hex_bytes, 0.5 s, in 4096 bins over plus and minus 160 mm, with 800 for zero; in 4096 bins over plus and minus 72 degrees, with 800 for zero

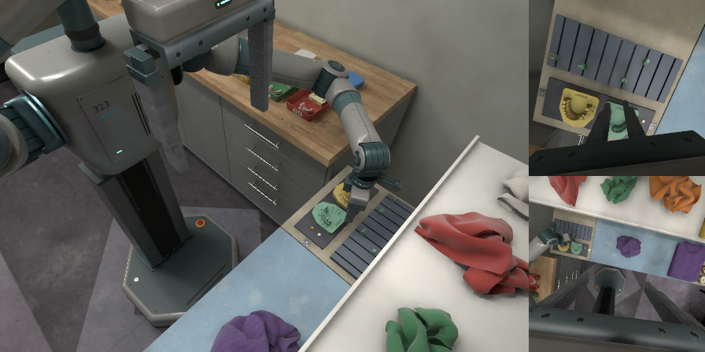R -52 264 293, 0 100 0, -65 0 -76, 128. L 264 844 537, -1 100 0, -30 0 -95, 28. Base. Camera 914, 0 77 63, 100 0 0

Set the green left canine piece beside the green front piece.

800800800800800800000C1763E8047FE805335C8C800800800
